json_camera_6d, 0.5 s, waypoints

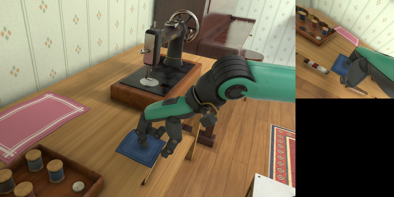R 22 129 593, -11 86 50, -88 -31 35, 19, tips 21 32 153, 22 90 154, 8 54 93. Camera 424, 8 -86 -50
{"arm": {"position": [0.022, 0.129, 0.593], "rotation": [-0.455, 0.408, -0.791, -0.884, -0.315, 0.346], "gripper": 0.019, "thumb": [0.021, 0.032, 0.153], "index": [0.022, 0.090, 0.154], "middle": [0.008, 0.054, 0.093]}}

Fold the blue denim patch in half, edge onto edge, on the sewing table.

{"arm": {"position": [0.036, 0.146, 0.592], "rotation": [-0.437, 0.413, -0.799, -0.792, -0.598, 0.124], "gripper": 0.017, "thumb": [0.021, 0.032, 0.153], "index": [0.022, 0.083, 0.154], "middle": [0.008, 0.054, 0.093]}}
